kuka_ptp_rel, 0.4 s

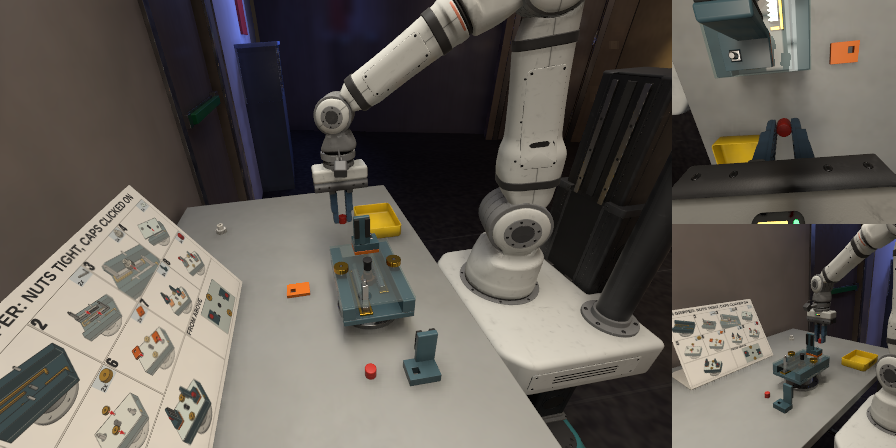R joints 18 -1 126 1 56 72, 400 -106 127, -1 1 -100, 100 -1 -1, 18. Torso joints 380. Base. Camera 481 508 474, -9 -86 -51, -99 14 -6

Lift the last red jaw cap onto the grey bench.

PTP_REL {A1 3.60, A2 9.98, A3 2.19, A4 -0.01, A5 -12.17, A6 -3.61}
GRIP(0.0)
